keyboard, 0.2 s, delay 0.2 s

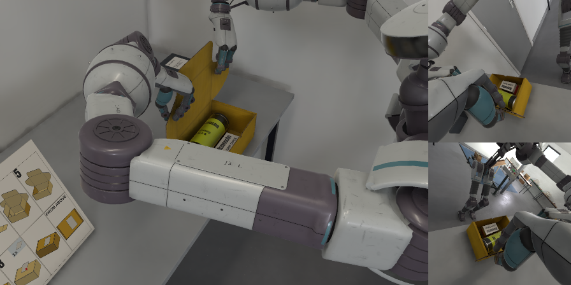R 56 786 1310, -13 99 1, 15 3 -99, 8, tips 18 36 153, 30 55 152, 5 74 156. L -81 786 1041, -8 99 10, -89 -3 -45, 8, tips 19 -40 152, 29 -60 151, 7 -77 154. Base. Camera 1810, 3 65 76, 100 -4 0

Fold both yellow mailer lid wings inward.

R> d3 r1 s3 k1 e7 j1 z4 thumb 0 -1 0 index 0 1 0 middle 0 1 0 L> d4 s1 i1 q7 l1 x8 thumb 1 0 -1
